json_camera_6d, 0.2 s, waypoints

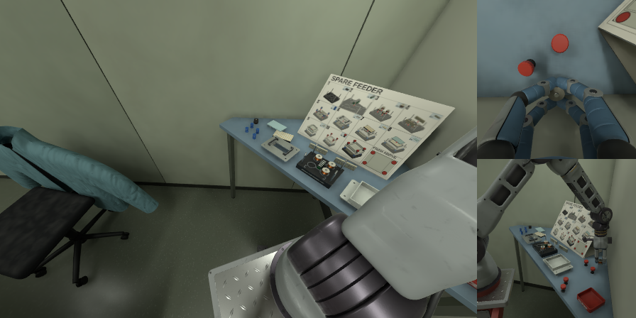R 684 105 554, 12 69 72, 6 -73 69, 0, tips 19 -5 146, 18 6 146, -18 5 147, -18 -6 146. Base. Camera 527, 0 -69 -73
{"arm": {"position": [0.684, 0.105, 0.554], "rotation": [-0.991, 0.042, 0.127, 0.057, -0.726, 0.685], "gripper": 0.000, "thumb": [0.019, -0.005, 0.146], "index": [0.018, 0.006, 0.146], "middle": [-0.018, 0.005, 0.147], "ring": [-0.018, -0.006, 0.146]}, "base": [0.000, 0.000, 0.000]}

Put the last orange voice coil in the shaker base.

{"arm": {"position": [0.675, 0.088, 0.544], "rotation": [-0.992, 0.041, 0.122, 0.055, -0.726, 0.686], "gripper": 0.000, "thumb": [0.019, 0.004, 0.142], "index": [0.018, -0.008, 0.139], "middle": [-0.018, -0.009, 0.140], "ring": [-0.018, 0.008, 0.139]}, "base": [-0.001, 0.000, 0.000]}
